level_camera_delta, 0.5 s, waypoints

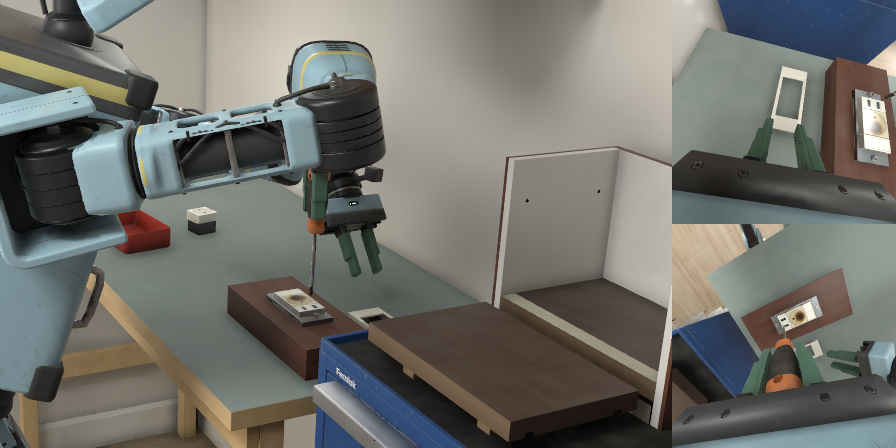R -8 497 1617, 1 100 -1, -30 1 95, 33. L 82 642 1763, 32 77 -56, -87 0 -49, 30. Base. Camera 728, 2 31 95, 100 -5 0

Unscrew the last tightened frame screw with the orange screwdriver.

R490500519500619499467 L500500500
